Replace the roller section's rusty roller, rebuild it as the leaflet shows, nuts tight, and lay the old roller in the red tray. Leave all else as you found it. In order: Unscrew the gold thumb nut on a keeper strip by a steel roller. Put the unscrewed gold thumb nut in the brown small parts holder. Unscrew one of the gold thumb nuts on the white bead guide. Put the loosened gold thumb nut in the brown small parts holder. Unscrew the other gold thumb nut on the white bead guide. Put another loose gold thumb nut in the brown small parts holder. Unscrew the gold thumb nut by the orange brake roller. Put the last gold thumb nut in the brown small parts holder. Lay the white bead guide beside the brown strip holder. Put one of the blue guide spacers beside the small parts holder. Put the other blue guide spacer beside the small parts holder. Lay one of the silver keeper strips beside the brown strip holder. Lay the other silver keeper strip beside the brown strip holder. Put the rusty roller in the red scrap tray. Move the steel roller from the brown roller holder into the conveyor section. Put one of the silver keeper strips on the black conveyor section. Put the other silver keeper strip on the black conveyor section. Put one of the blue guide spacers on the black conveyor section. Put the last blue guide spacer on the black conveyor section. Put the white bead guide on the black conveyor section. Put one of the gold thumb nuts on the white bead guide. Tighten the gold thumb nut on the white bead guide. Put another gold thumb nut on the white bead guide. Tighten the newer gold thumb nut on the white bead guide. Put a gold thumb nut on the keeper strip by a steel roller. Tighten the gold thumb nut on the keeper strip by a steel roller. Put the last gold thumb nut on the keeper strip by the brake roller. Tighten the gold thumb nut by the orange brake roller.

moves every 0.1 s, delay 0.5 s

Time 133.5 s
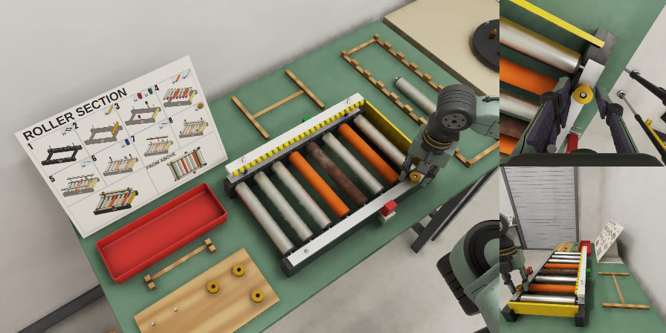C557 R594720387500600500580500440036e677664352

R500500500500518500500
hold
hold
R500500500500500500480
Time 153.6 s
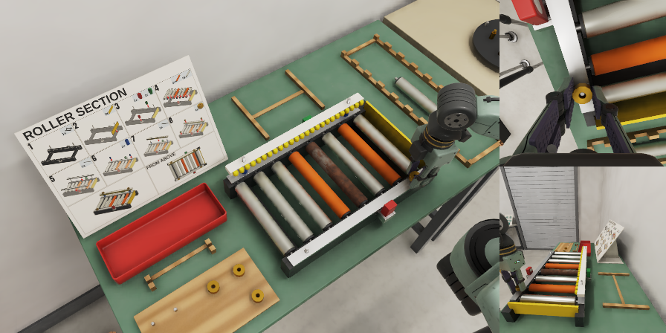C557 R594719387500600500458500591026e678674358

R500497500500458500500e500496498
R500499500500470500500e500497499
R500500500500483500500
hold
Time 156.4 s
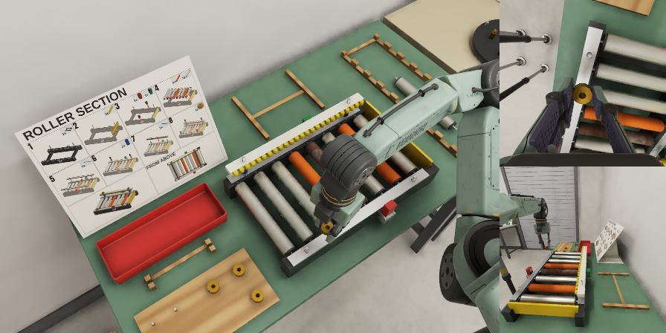C557 R533705345501600500430500571026e606655397

R460507472500522501500
R460508472500522501500e456505479
R459510472500523501500e456511477
R463517474500524501500
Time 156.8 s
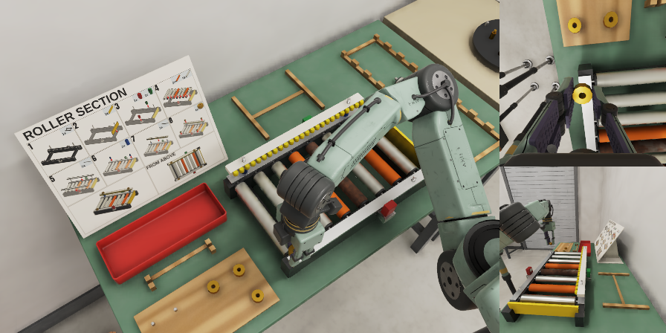C557 R515707333500600500457500590026e578659396

R468524477500525501500
R479533485500524501500
R489541493499522501500
R496537499499517501500e497510503
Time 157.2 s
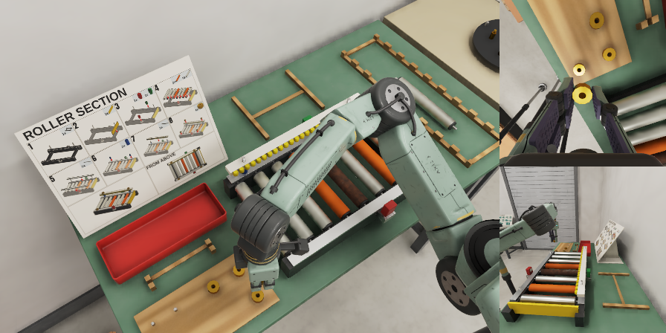C557 R497710319501600500490500600026e556660386

R499526501499511501500
R501512501500505501500
R501504501
hold
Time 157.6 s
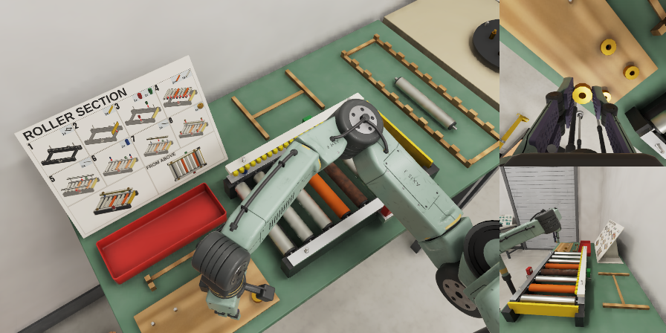C557 R484720309501600501527499596026e543664377

hold
R500504500
R500508500
hold
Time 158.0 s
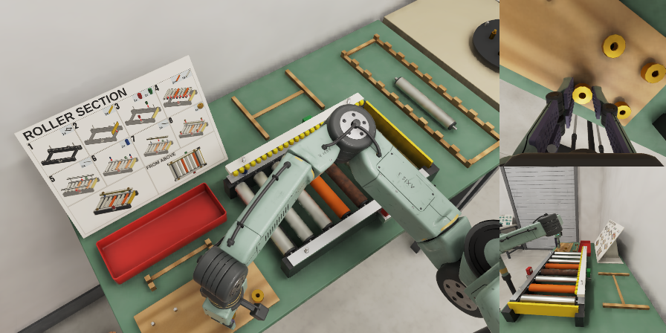C557 R483732309500600500544500590026e541667378

hold
hold
R500500500500500500514
R500500500500500500512
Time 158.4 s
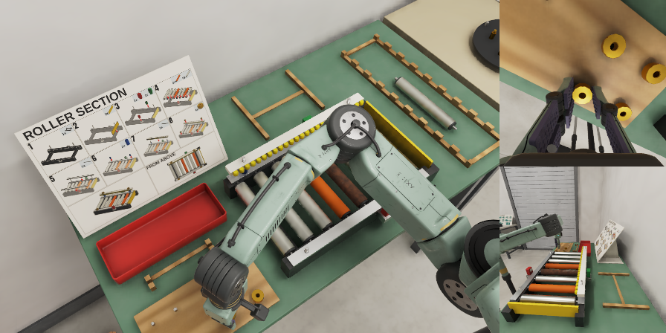C557 R483733309500600500544500590026e541668378

hold
R500500500
hold
hold
R500494500500501500500
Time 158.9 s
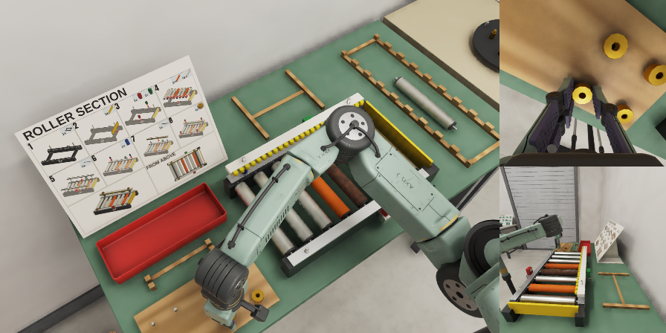C557 R483734309500600500544500590026e541669378

R500483501500502500500
R501470501500504500500e503493500
R502459501500506500500e502494500
R505457509500510500500
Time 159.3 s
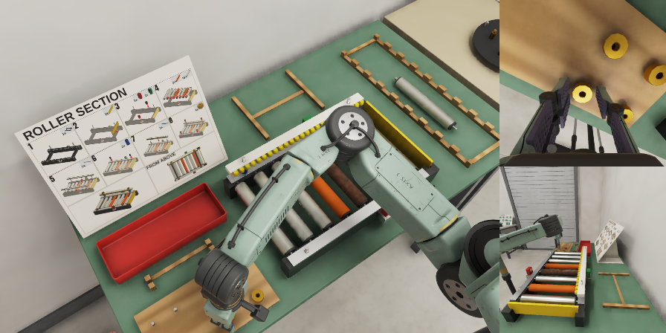C557 R483734309500600500544500590038e541669378

R510464521500516500500
R515473533500520499500
R519480539500522499500e536487519
R520484543500523500500
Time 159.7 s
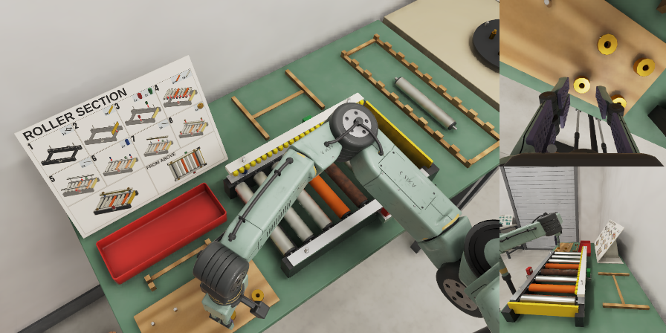C557 R483725309499600500548500588038e542667378

R520486542500523500500e533505521
R520486543500524499500
R519487543500524499500
R520486544500524499512
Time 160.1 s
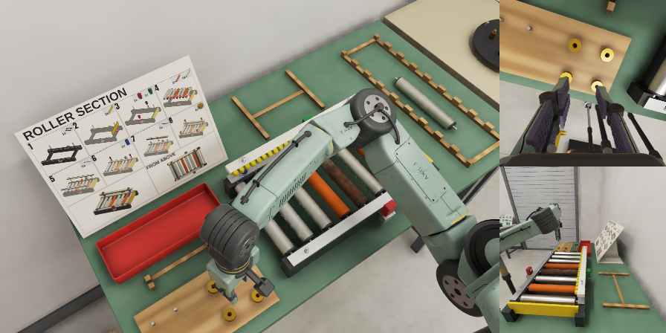C557 R488710320500600500568501573038e550661382

R519488543500523499500
R518490545501524499500
R518491545501523499500
R518492546500523500500
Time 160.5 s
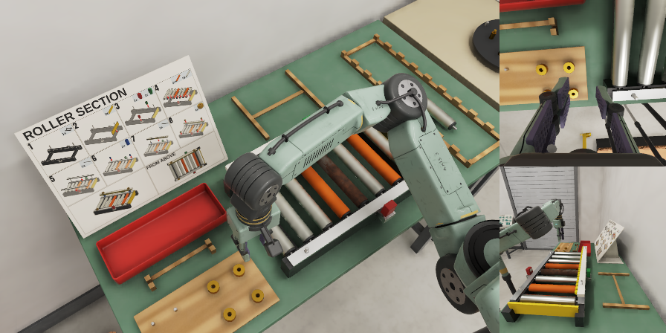C557 R497703339499600500590501544038e566661392

R517494546500523500500e533496502
R517496547500524499500
R516498546501523499500
R515499546501523500500
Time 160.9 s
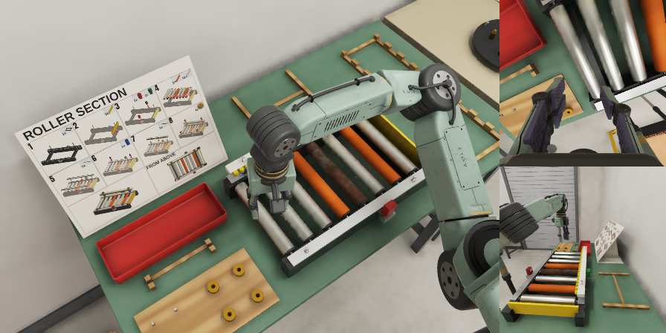C557 R505698358500600500600500509050e583659397

R515499547500523500500
R515499547500523500500e518497498
R515499548501523500500
R515503546501524500500
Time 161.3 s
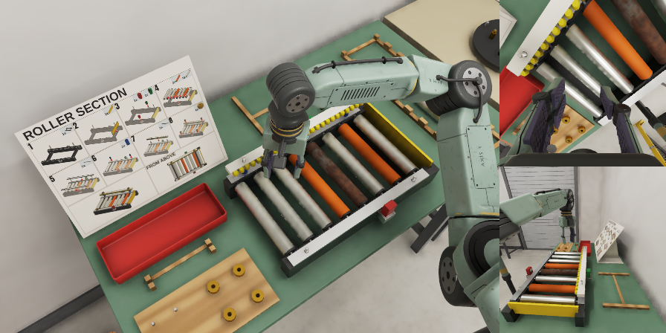C557 R513696379500600499596500473050e597658398

R514511541500524500500
R510517531500520500500
R504520513501512500500e505503501
R500516502501506500500
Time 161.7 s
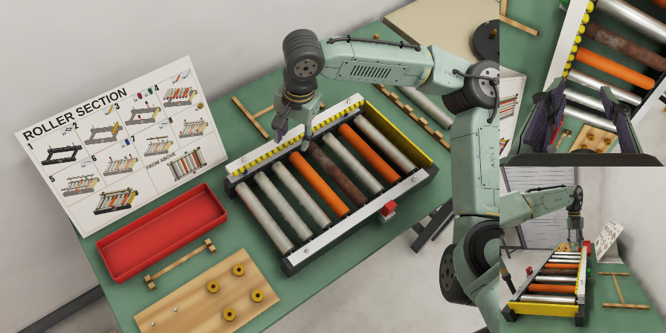C557 R520695400500600499581500441050e606658398

R499507498
hold
R500500500
hold
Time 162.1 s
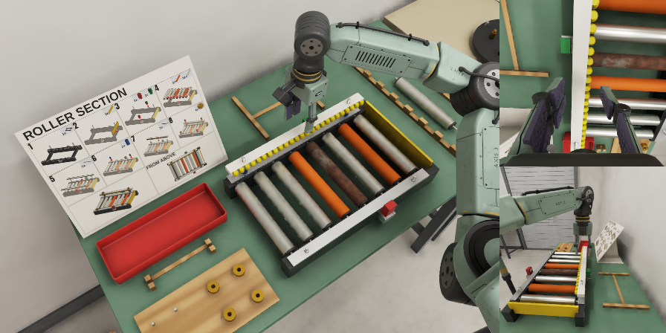C557 R525701416499600499558499419050e611660398

R500502500
R500505500501500499500
R501508500
R501511500
R501514501
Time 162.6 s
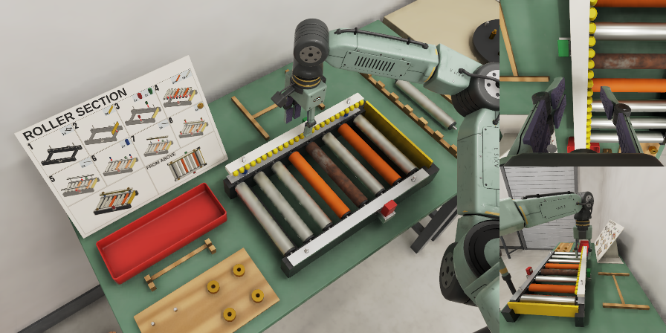C557 R525704415499600500556500417050e612660398

R501514501
R500511500
R500508500
R500505500
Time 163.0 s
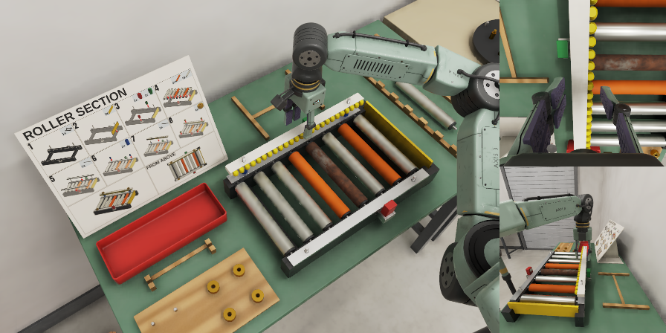C557 R525706415500600501556500417050e612661399

R500502500
hold
hold
R500500500500500500470
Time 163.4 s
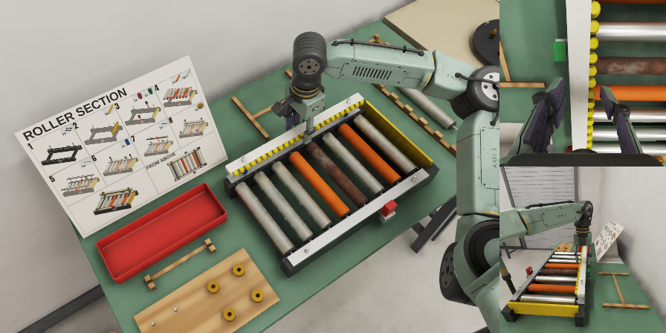C557 R525712415500600500556500417050e613664400

hold
hold
hold
hold
hold
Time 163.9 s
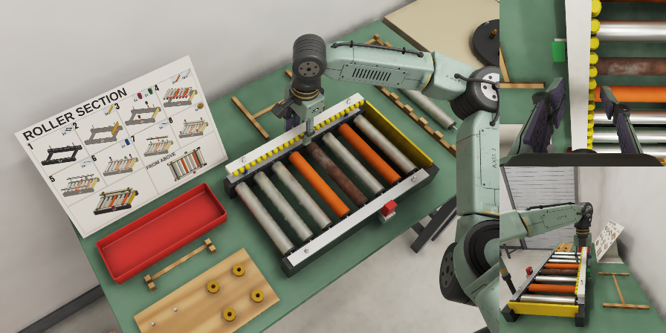C557 R525713416500600501556500417050e613664400

hold
hold
hold
hold
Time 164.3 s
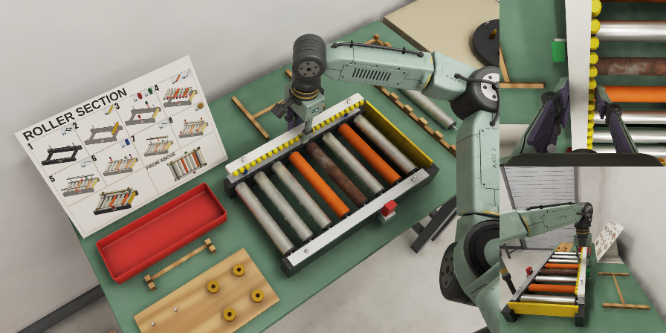C557 R525713416500600501556500417034e613664400

R500497500
R500494500
R500490500
R500488500
R500486500
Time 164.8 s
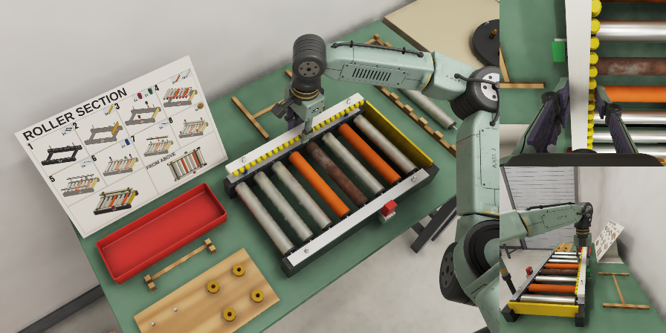C557 R525713416500600501556500417034e613664400

R500486500e498491497
R500487499
R500488499
R500491500
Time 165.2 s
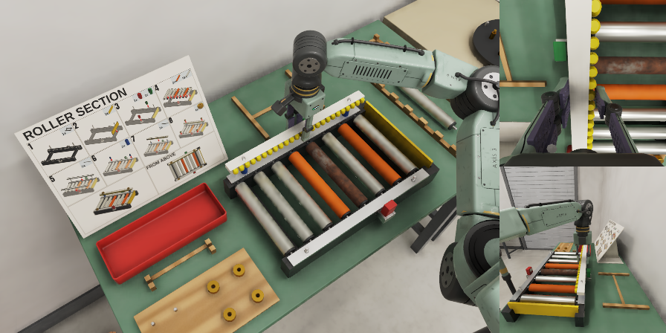C557 R525710416500600500556500417034e613663400

R500493500
R500496500
hold
hold
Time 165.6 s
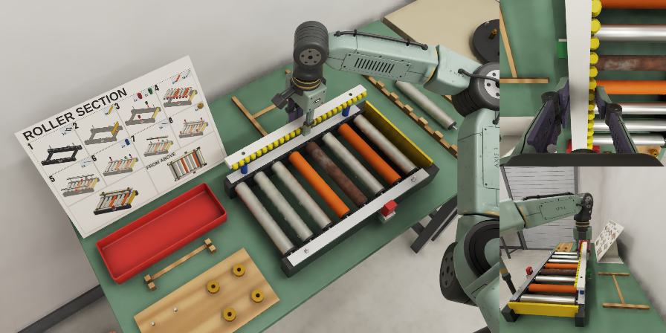C557 R525704415500600501556500417034e612660399

R502500509
R504500520
R505501530
R506502537
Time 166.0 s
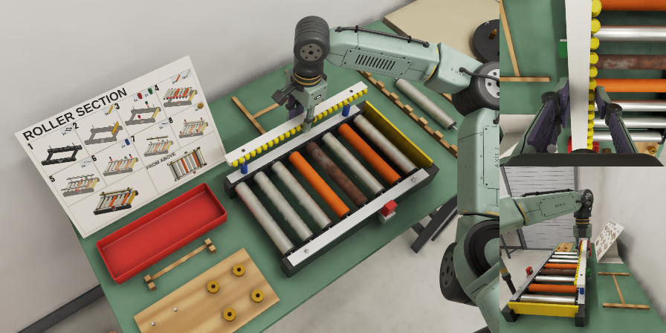C557 R525702415500600501556500417034e612659398

R505503539e493504502
R504505540
R499508538
R494512536
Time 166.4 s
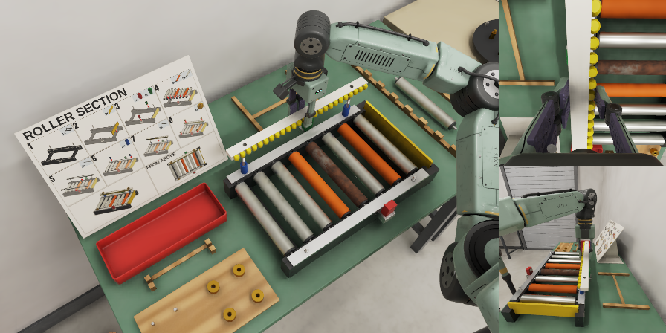C557 R526702421500600500556500417034e611660399

R488516534
R484520531e470511503
R482521529
R482521528
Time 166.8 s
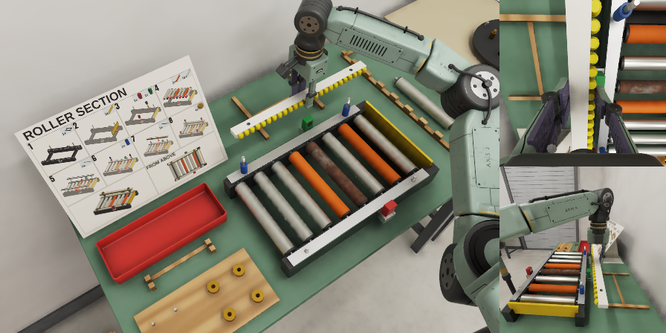C557 R528704439500600500556499417034e608663400

R481522527
R482524526
R484528521
R489531515
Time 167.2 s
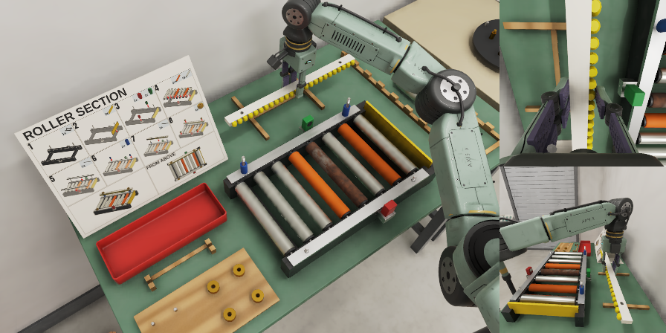C557 R522712453501600499556499417034e596668402

R494527508
R498519502
R500509500
hold
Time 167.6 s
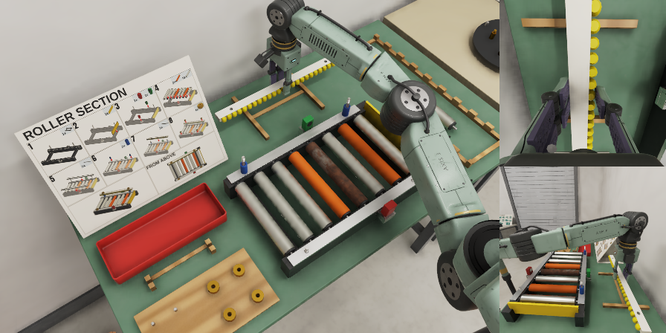C557 R515722465500600499556499417034e579676401

hold
hold
hold
R499500500
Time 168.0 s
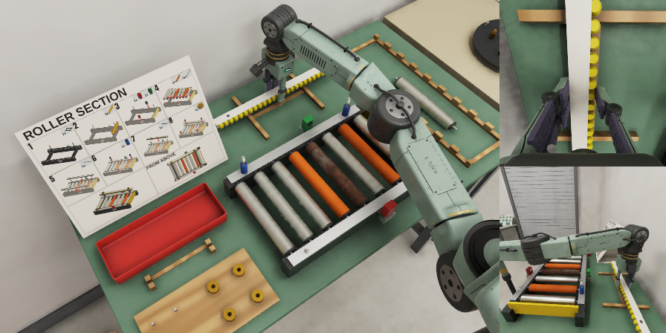C557 R513733467500600501556500417034e573682401

R499501500e499497499
R500503500
R501503500
R501503500
R500502500
hold
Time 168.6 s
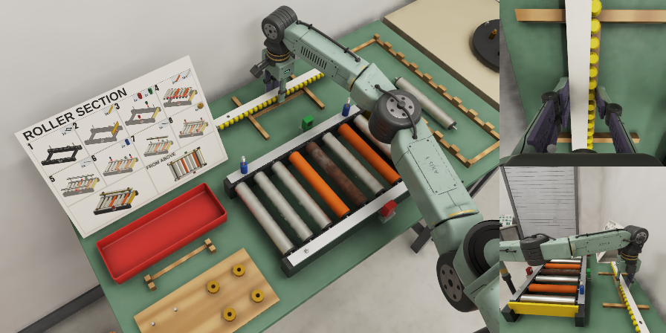C557 R512733467500600500556500417034e573683401

hold
R500502500500500500515
R500502500500500500510
hold
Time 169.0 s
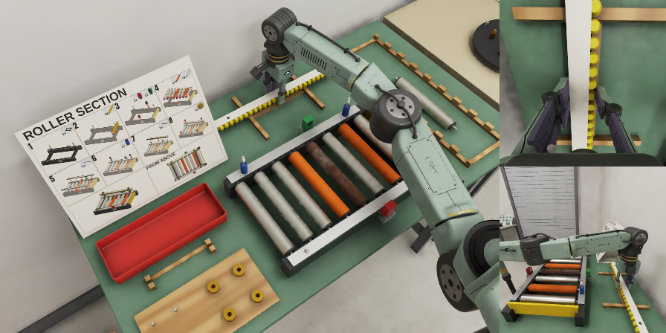C557 R512735467500600501556500417034e574682401

hold
R500495500
R500486500
R502476499
R506469496
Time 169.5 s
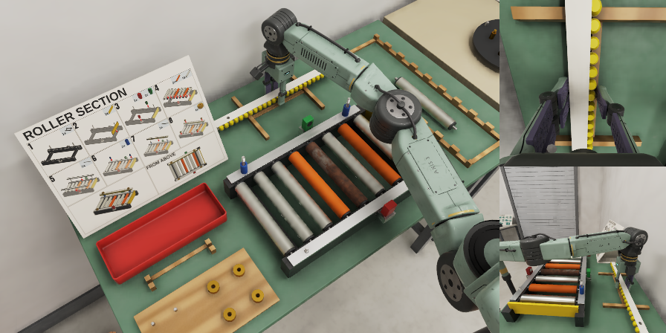C557 R512735467500600501556500417041e574683401

R513467493
R519470488
R523473484e538481504
R524474483
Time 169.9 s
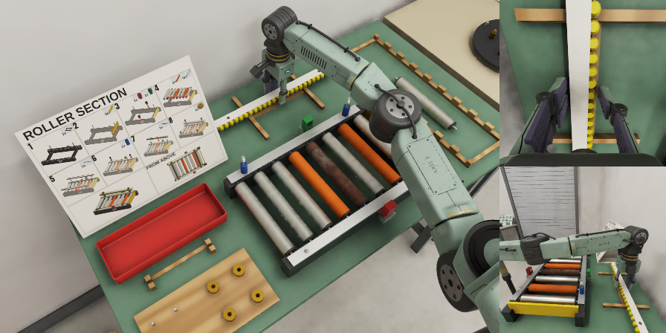C557 R513732467500600500556500417044e573682401

R524475484499500500488
R524475484
R526476483e532484496
R527478482
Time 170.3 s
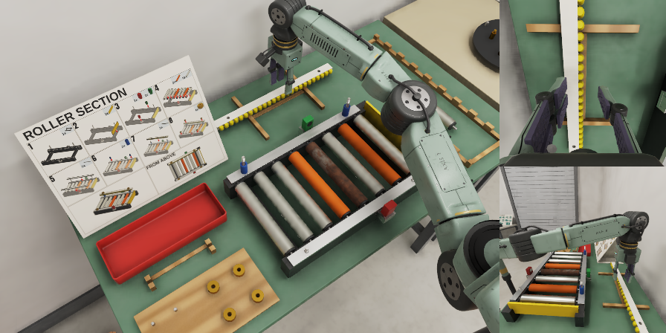C557 R518719464500600501556501417044e581675402

R529481482
R530487483
R532491482e536492491
R534494481
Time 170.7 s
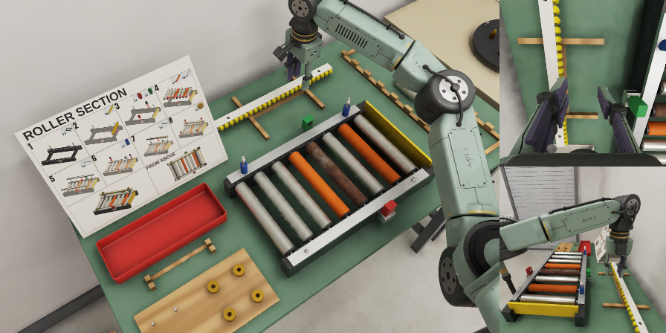C557 R528708457500600501556501417039e597668402

R534498480
R532503482
R524509487
R511514494e514504496
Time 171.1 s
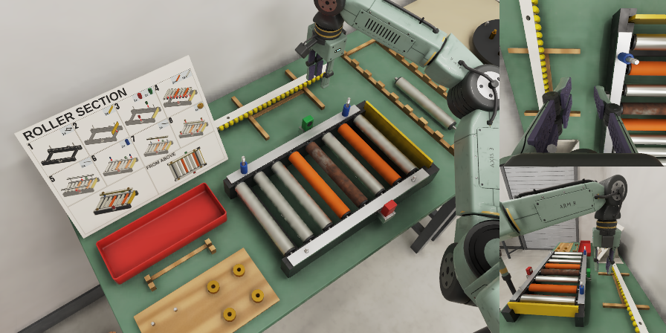C557 R541700449500600501556501417032e613662399

R502513498
hold
R500501500
hold
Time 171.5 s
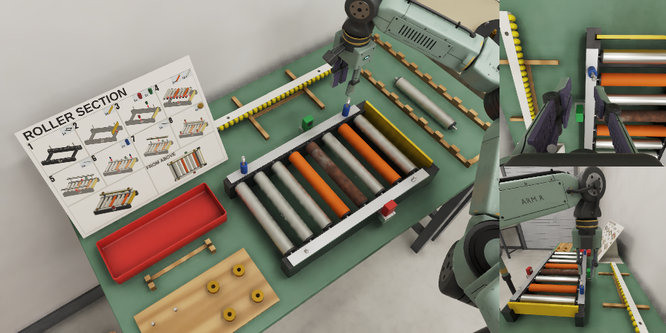C557 R556699441500600501556501417032e630661394

hold
R500505500
R500511500
R500516500
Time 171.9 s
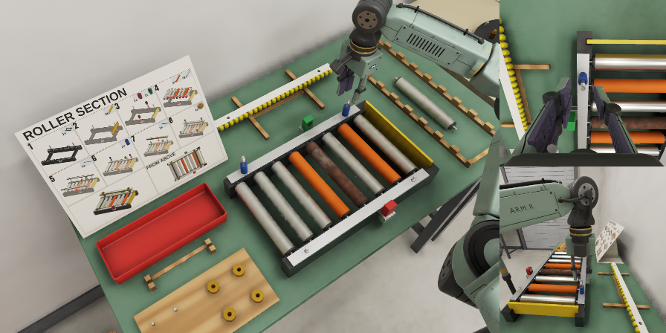C557 R558703439500600501556500417032e634663394

R500519500
R500521500
R500520500
R500516500
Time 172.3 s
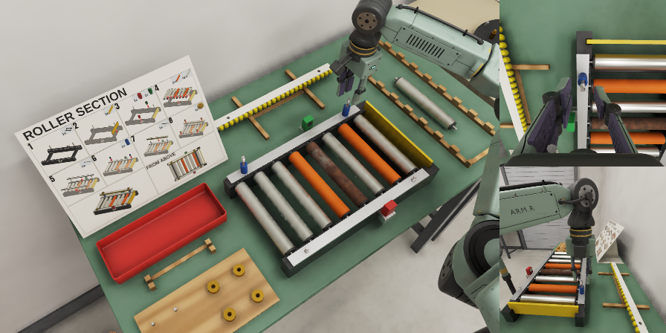C557 R558704439500600500556500417032e634663394

R500511500
Re501499500
R500501500
hold
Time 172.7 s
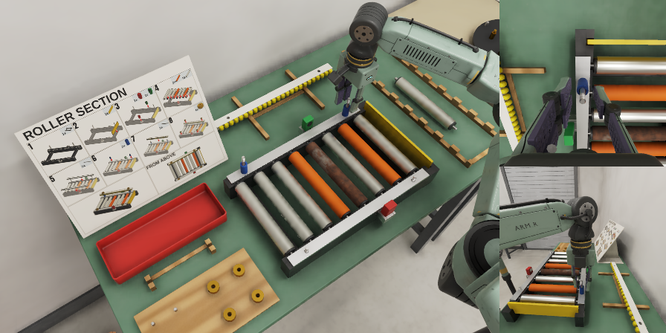C557 R558713439500600500556500417032e635667395

hold
R500500500500500500476
hold
hold
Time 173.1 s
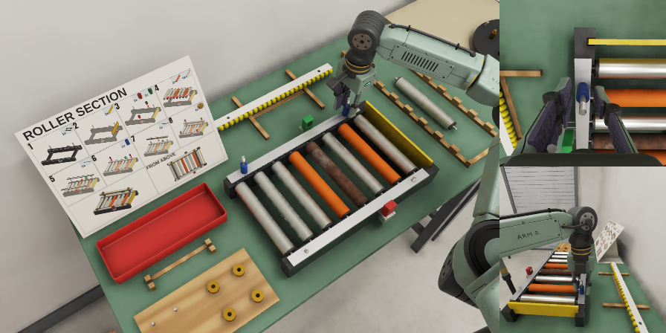C557 R558717439500600500556500417032e636669395

hold
hold
hold
hold
hold
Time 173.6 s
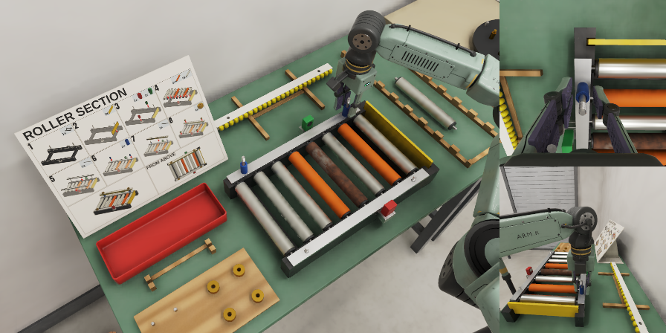C557 R558717439500600500556500417026e636669395

hold
hold
R500495500
R500489500
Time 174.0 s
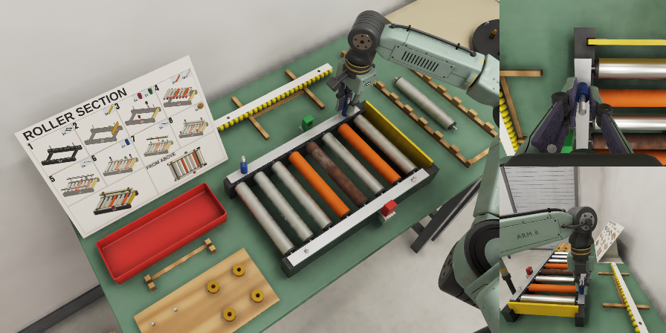C557 R558717439500600500556500417015e636669395

R500483500
R500479501
R500477501
R500477500
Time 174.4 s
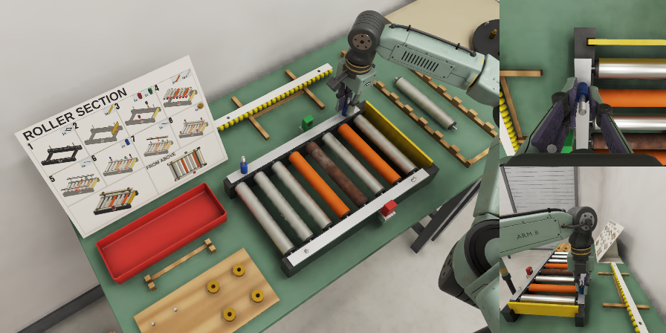C557 R558717439500600500556500417015e636669395

R500478500e495487496
R500479500
R500483500
R500488500
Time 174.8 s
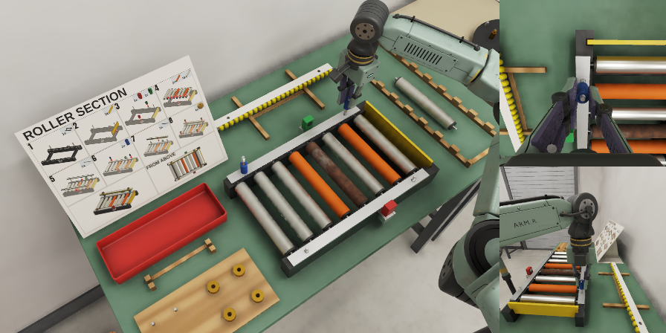C557 R558709439500600500556500417015e635666395

R500494500
hold
hold
hold
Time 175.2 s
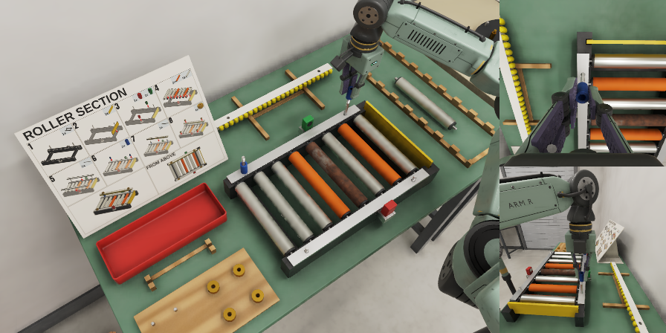C557 R558699439500600501556500417015e633662393

R493500491500498500500
R485499481500496500500
R478499471500494500500e494495500
R474498465499493500500
R471498462500493500500
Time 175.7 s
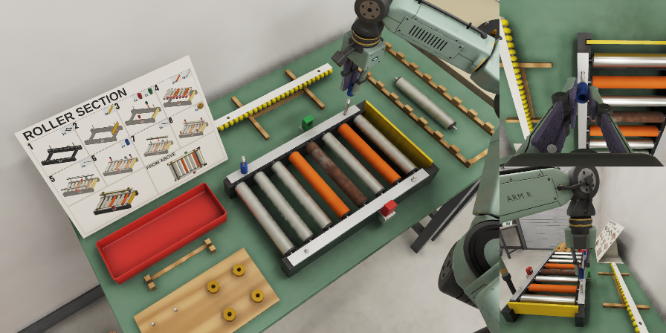C557 R558697439500600500556500417015e632660393

R470498461500492500500e487494502
R471498461499492500500
R471498462499492500500
R471498463499492500500e481493502
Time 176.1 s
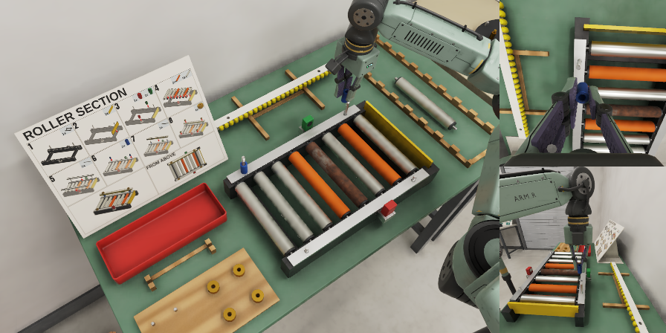C557 R553697432500600501561500420015e631659393

R471498461499492500500
R471499462500492501500
R471501463500492501500e473504507
R470502463499493500500e467510509
